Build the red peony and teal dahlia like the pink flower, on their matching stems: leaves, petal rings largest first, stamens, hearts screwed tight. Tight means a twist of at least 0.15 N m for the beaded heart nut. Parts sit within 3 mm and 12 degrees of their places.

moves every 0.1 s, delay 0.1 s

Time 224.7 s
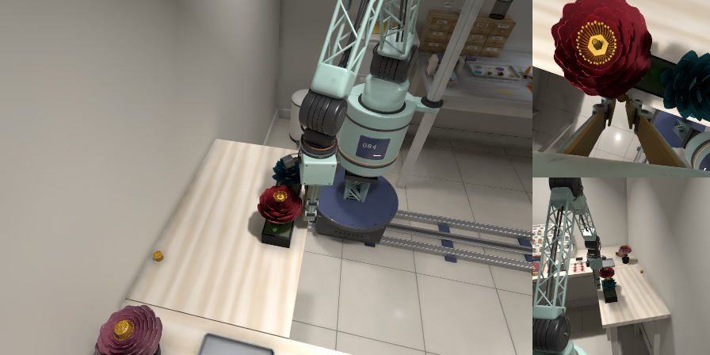C545 R536679401500600499502501600024e574501464

R501452498501496499500
R499452497501493499500
R495454497501488499500
R492456497501485500500
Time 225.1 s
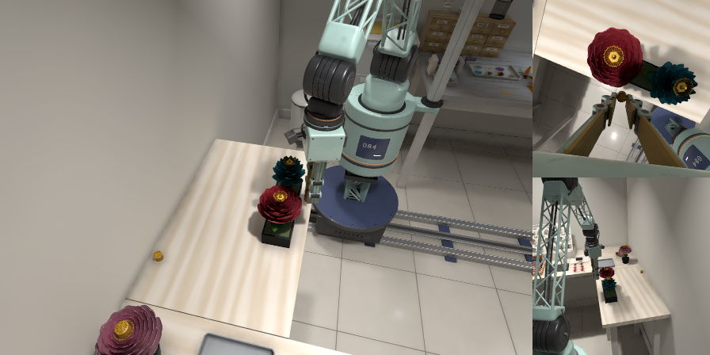C545 R536658400500600499491501600024e581493474

R489464498501484500500
R489473498501483499500
R489485497501482499500
R490493497501483500500
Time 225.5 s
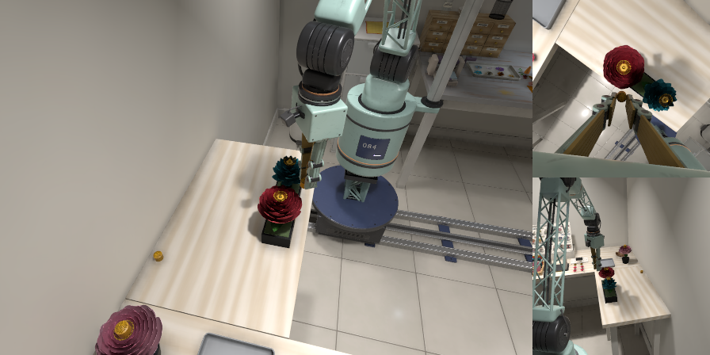C545 R531645400501600500466501594024e582490479

R490498497500483501500
R490500498500483501500
R489500498500483500500
R489500498500483500500
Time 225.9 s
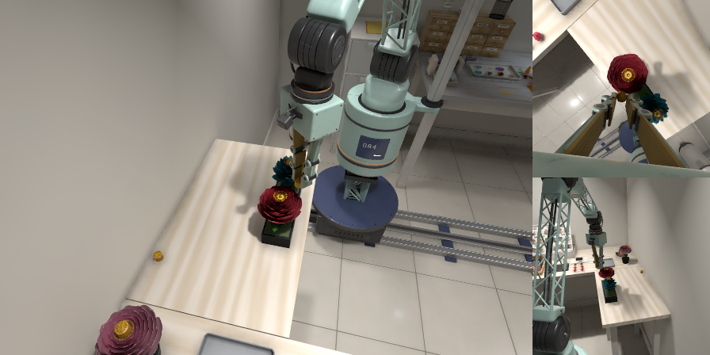C545 R526645399501600501442500582024e580492478

R490500498500483500500
R491500497499483501500
R490500497500483501500
R490499497500483501500
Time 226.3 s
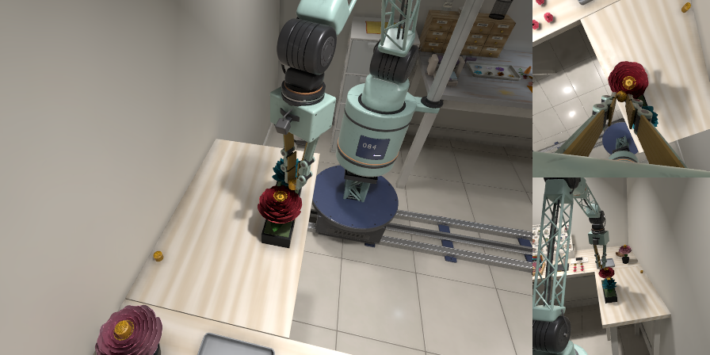C545 R522644398500600500423500564024e577493477

R490500497500483500500
R490501498500484500500
R489501498500484501500
R489501498500483501500
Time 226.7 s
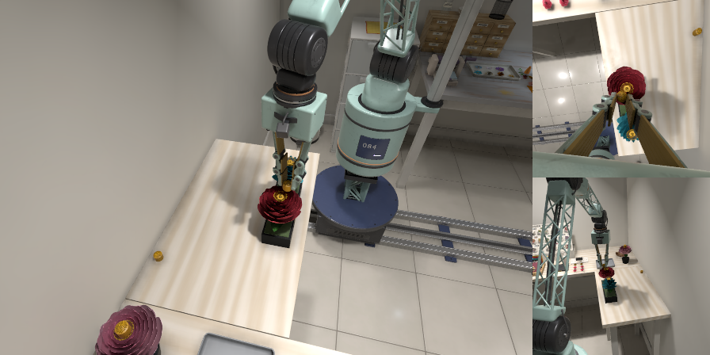C545 R517645397500600501409500542024e575494475

R491500498499485501500
R492501498499488500500
R494501499500492500500
R496503499500495500500
